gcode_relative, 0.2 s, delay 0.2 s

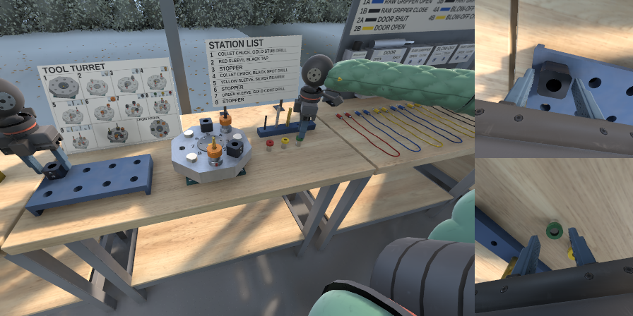R 589 -501 66, 0 0 -100, -80 60 0, 44. L 723 276 71, 0 1 -100, -16 -99 0, 58. Base. Camera 137 -37 457, 69 -31 -65, -41 -91 0

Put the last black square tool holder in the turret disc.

T2 G91 G1 X0.3 Y0.5 Z-0.6 A0.1 B0.2 C0.0 S17.8
